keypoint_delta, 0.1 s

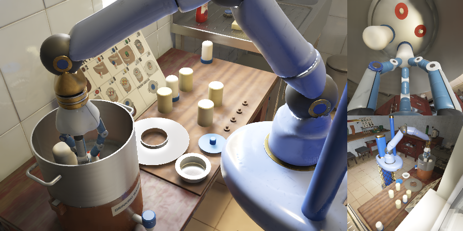R -201 533 536, 0 100 0, 94 0 -35, 16, tips 0 -16 146, 14 8 146, -13 8 146. Base. Camera 805, -1 62 79, 100 1 0

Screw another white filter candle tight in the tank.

R500504501499500508501500491t500500500i499500500m499500501 B500500500
